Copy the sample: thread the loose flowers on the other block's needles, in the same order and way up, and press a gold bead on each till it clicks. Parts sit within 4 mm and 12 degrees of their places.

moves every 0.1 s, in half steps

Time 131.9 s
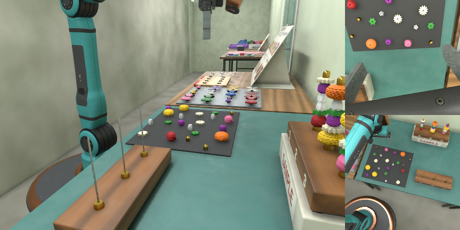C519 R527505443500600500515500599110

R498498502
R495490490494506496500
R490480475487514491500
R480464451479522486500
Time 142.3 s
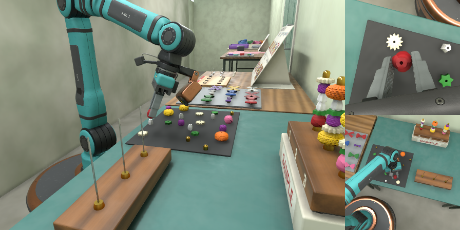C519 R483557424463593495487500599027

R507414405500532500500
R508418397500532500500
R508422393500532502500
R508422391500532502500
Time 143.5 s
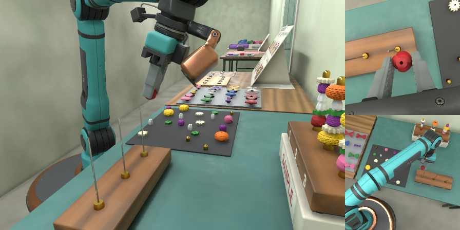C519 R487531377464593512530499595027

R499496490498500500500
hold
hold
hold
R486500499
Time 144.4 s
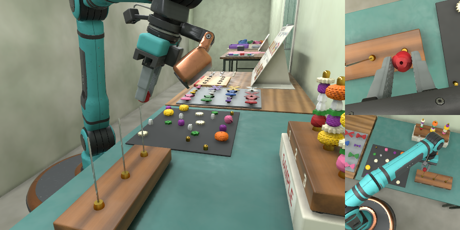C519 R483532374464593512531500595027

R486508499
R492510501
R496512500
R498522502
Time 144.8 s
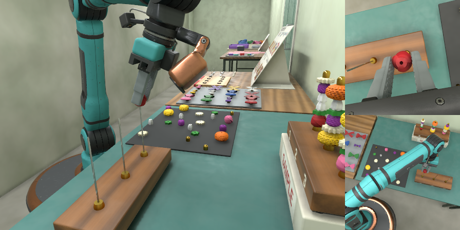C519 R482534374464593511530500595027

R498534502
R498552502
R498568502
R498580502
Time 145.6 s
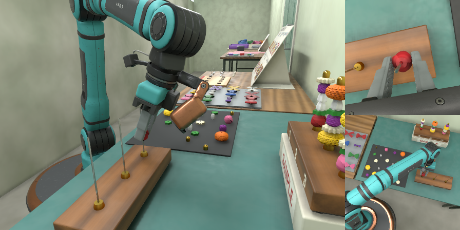C519 R482555374464593512531500595027

R498544502
R498526504
R498514502500500498513
hold
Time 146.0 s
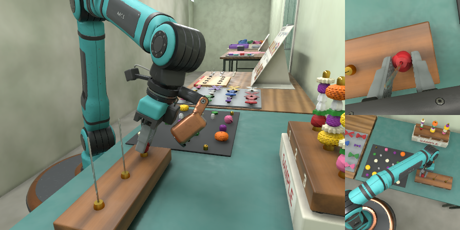C519 R482562374464593511530500595033

hold
R500498502500500500500
hold
hold
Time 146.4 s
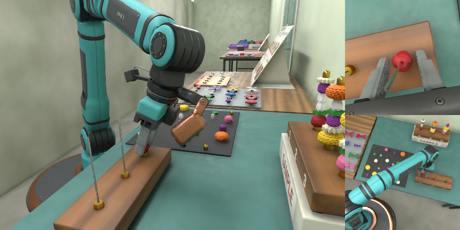C519 R482562374464593512530500595040

R498496502
hold
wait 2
R522488494
R546482495
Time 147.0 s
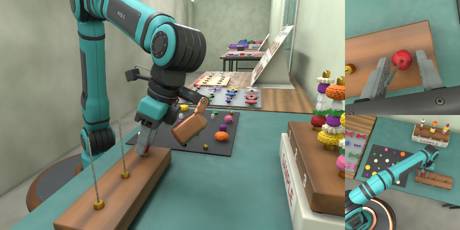C519 R483561374464593512530500595040

R566480519
R568484557
R550488601
R528494628500500500510
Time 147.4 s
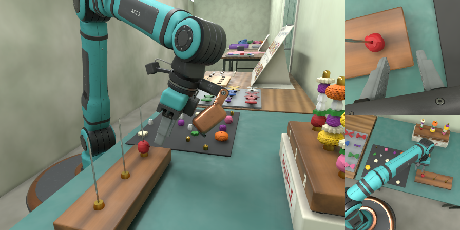C519 R493559382464593511530500595040

R509500642
R503504646
R499506646
R499506646
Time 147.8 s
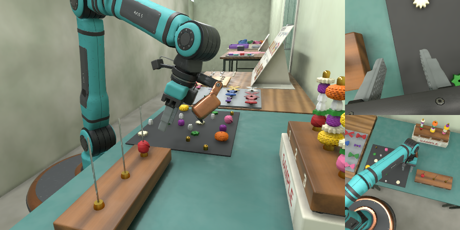C519 R494560405464593511530500595050

R499506648
R501506648
R501506648
R499504648
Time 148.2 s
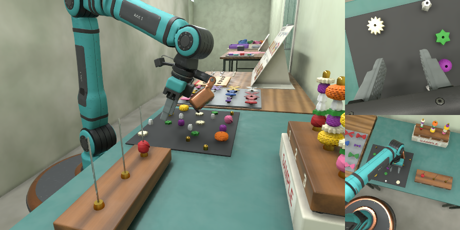C519 R494561425464593511530500595050

R499504648
R499504648
R501506644
R500506636
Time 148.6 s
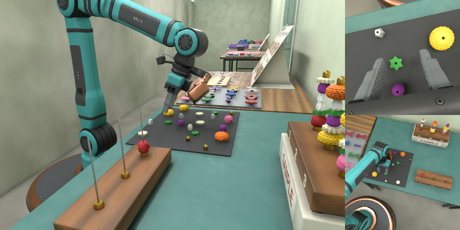C519 R494562452464593511530501595050

R499504614
R499502590
R500500558
R500500532
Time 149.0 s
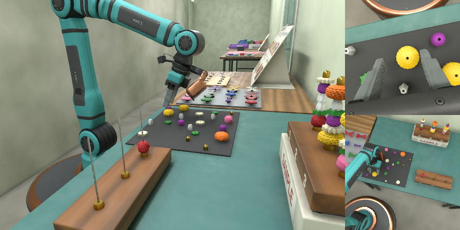C519 R494563465464593511530500595050

hold
hold
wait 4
R498500500
hold
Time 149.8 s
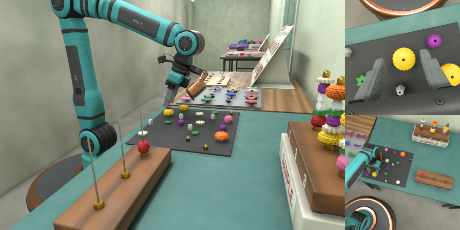C519 R494563466464593512530500595050

hold
R498512500
R500524500
R500534500498500500500
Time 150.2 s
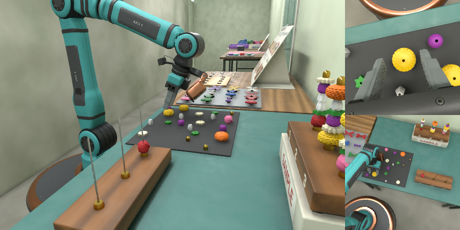C519 R494566466464593512530500595050

R500536500
R498530500
R498526500500500500497
R498518500500500498496
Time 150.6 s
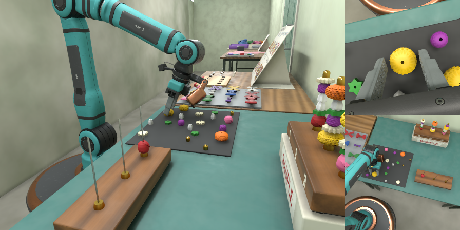C519 R494571466464593511530500595046

R498512500
R498504500500500498497
R498500500500500500500
hold
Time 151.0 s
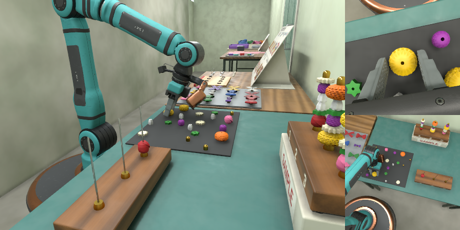C519 R494572466464593511530500595043

R498498502500500500497
hold
R498498502500500500497
hold
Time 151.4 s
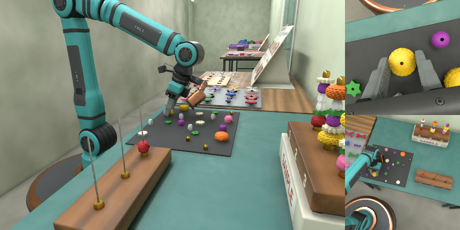C519 R494572466464593511530500595037

R500498500500500500497
hold
hold
hold
R498472500500500500497
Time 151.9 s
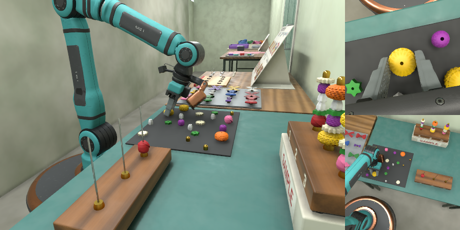C519 R494572466464593511530500595036

R498444496
R494414476
R492402448
R488412415
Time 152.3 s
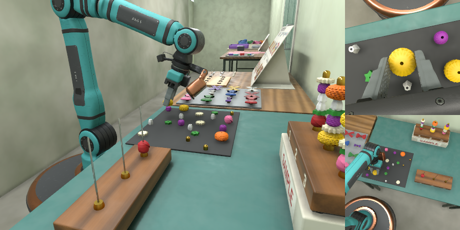C519 R494561463464593511530500595036

R485428387
R482444369
R481450361
R481454361
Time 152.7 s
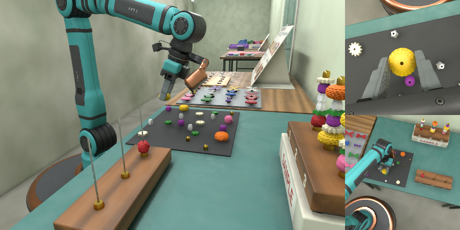C519 R492550441465593512531499595036

R481452359
R481454359
R481454359
R479454361
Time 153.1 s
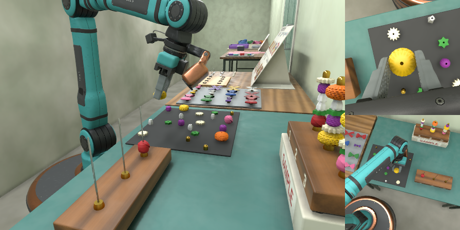C519 R489543419465593512531499595036

R481454361
R481454361
R481454359
R481458359
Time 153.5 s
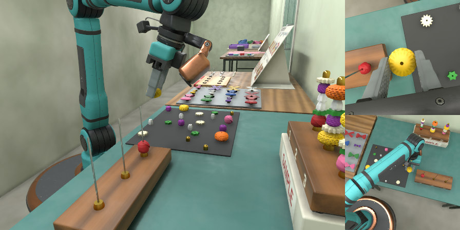C519 R487536397465593512531499595036

R479462357
R479468357
R479476357
R481484359
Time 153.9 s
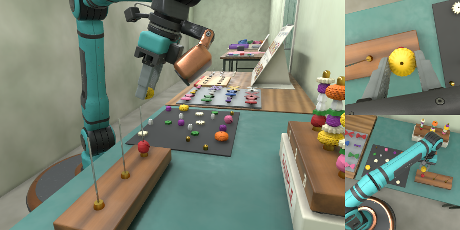C519 R484531374465593512531500595036

R482492365
R483496387
R487498413
R492498446
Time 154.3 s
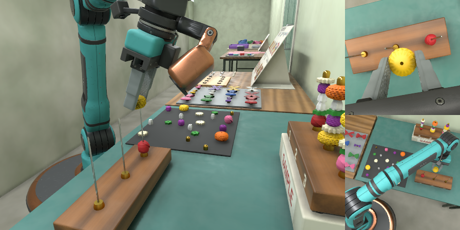C519 R482531356464593512531500595036

R496498472
hold
hold
hold
hold
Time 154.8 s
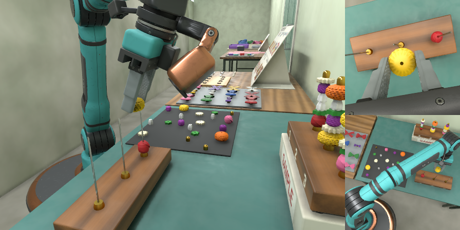C519 R482531353464593511530500595036

R482498501
R468498500
R458502499
R460504499
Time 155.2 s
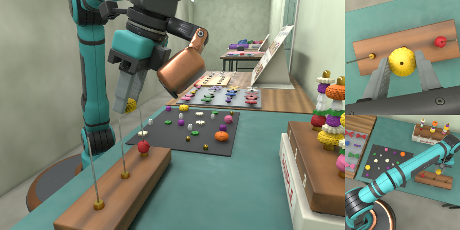C519 R477531353464593511530500595036

R472508500
R482508501
R490510503
R496512502
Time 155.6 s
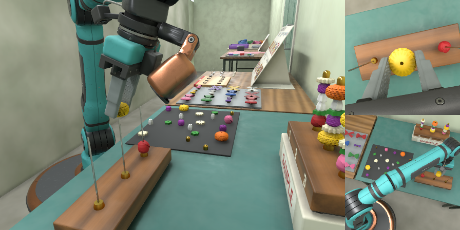C519 R475533353464593511530500595036

R498522502
R498536502
R498554502
R498570502
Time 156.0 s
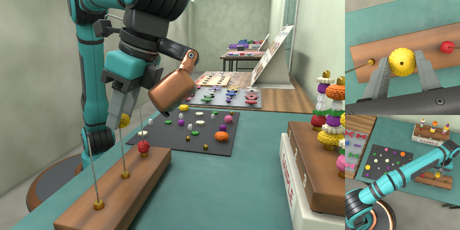C519 R475539353464593511530500595036

R498582502
R498588502
R498586502
R498578502
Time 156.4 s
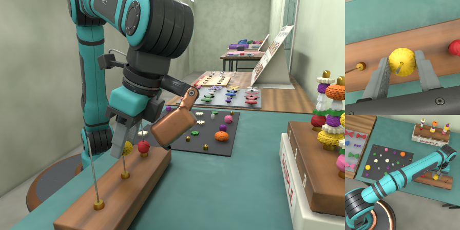C519 R475554352464593512530500595036

R498562502
R498546502
R498526502
R498514502500500500514
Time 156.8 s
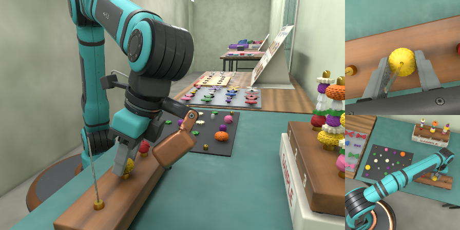C519 R474561353464593511530500595036

hold
hold
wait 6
R500496504
hold
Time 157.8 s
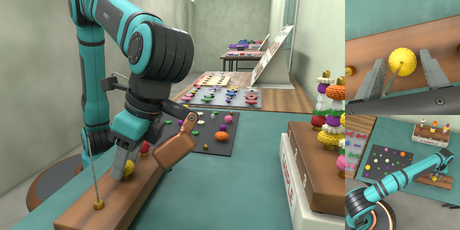C519 R475562353464593512530500595050

hold
R498496502
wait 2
R524490494
R552482492
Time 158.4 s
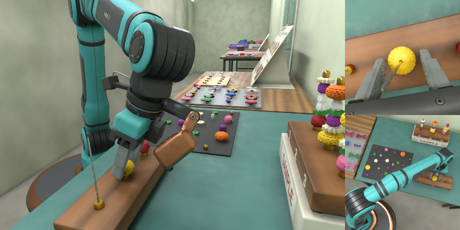C519 R476561352464593511530500595050

R581480514
R594482547
R589488588
R577494615498500498490
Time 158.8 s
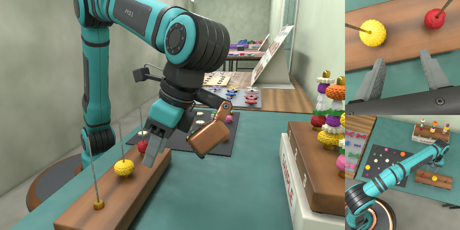C519 R490559360464592511530500595050

R570500629
R570502631
R576504631
R580506628
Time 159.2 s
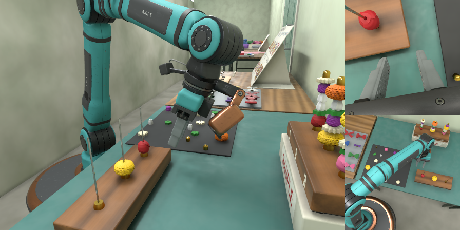C519 R502560380464593510530501595040

R584506626
R586504624
R586504624
R588504624
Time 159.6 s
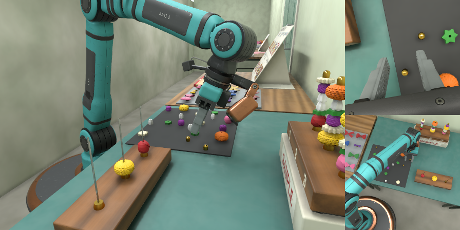C519 R516561400464593510530501595040

R588504624
R587506622
R587504622
R587504622
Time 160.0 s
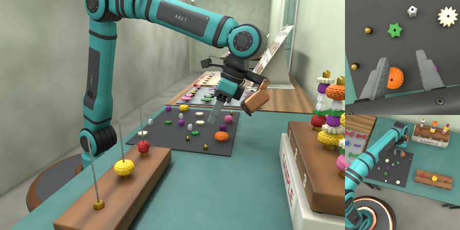C519 R530562419464593510530501595040

R587504620
R583504616
R570504597
R554502576
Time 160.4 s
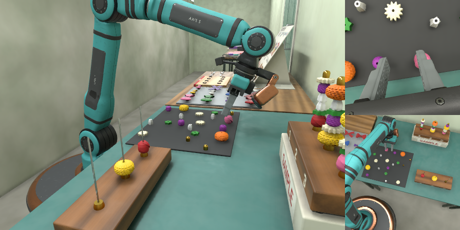C519 R542563436464593510530501595040

R534500548
R518500527
hold
R500498506
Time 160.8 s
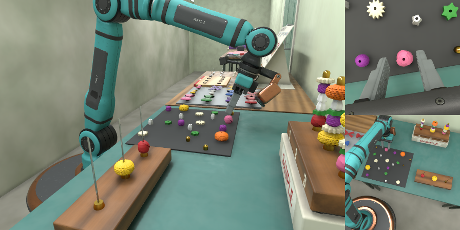C519 R546563441464593511530501595040

hold
hold
R498510502
R496522500
R496532500
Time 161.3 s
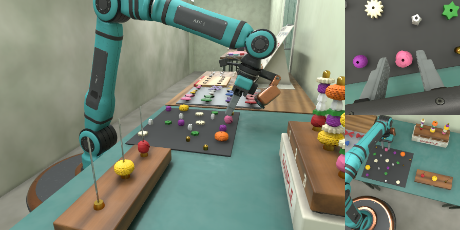C519 R545566441464593511530501595040

R496534500
R498528502
R500524502500500500497
R500516502500500500509
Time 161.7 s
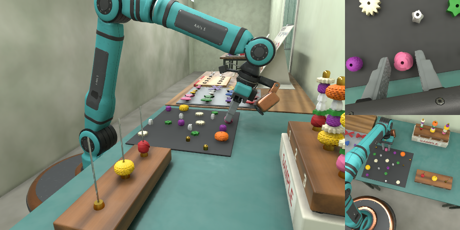C519 R545570441464593511530500595037

R498510502500500500497
R498504502
hold
hold
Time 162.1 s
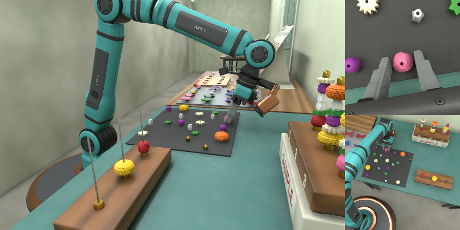C519 R545572441464593511530500595034

R500498502500500500497
hold
R498498502500500500497
hold
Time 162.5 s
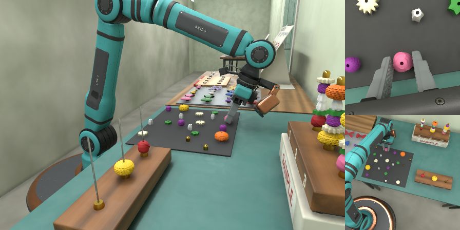C519 R545572441464593511530500595028

hold
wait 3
R500470502500500500497
R496440496
R482412477
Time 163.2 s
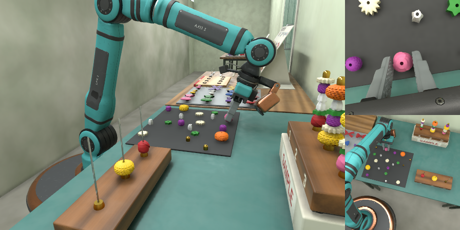C519 R546569441464593511530500595028

R464402453
R446416422
R430436401
R421452386500500500500
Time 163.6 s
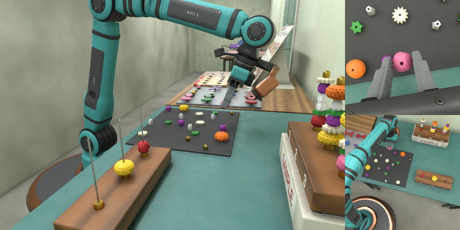C519 R539555430464593511531500595028

R417458382
R417458380
R417460380
R417460380
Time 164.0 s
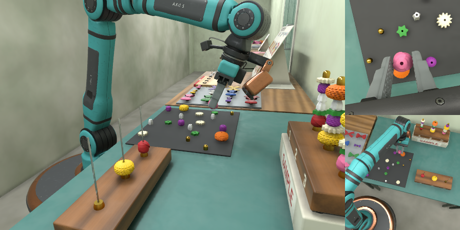C519 R526549411465593512531499595028

R417460380
R415460380
R415460378
R417462380
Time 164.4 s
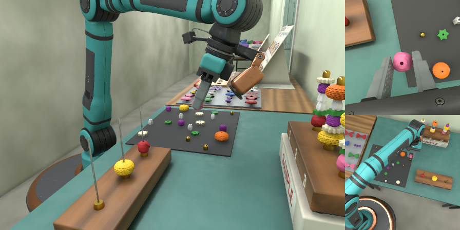C519 R513543392465593512531499595028

R417462378
R417462380
R417460380
R417460380
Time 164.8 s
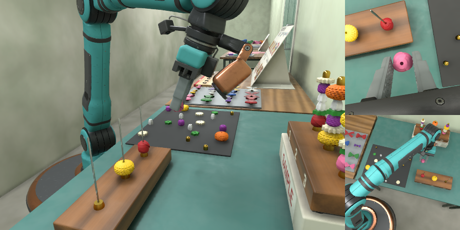C519 R500537372465593512531499595028

R417462378
R415464378
R415468378
R417474380
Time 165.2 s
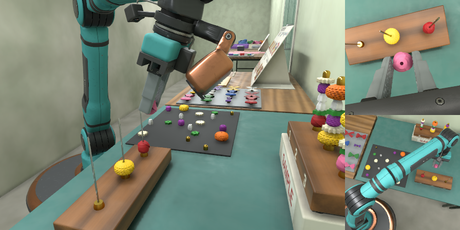C519 R487532352465593512531500595028

R421482386
R433488405
R446494426
R466496454
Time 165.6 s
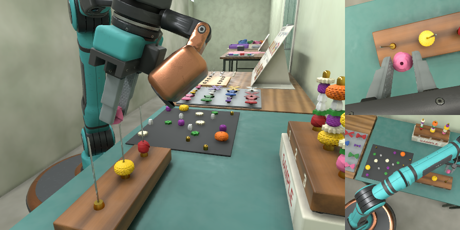C519 R476530336465593512531500595028

R480498475
hold
hold
hold
